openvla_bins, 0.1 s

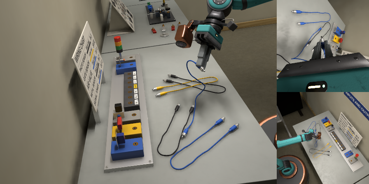R 215 -96 972, -30 95 -9, -63 -27 -73, 13. Camera 627, -14 -85 -50

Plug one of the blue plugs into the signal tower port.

122 123 140 129 123 131 0
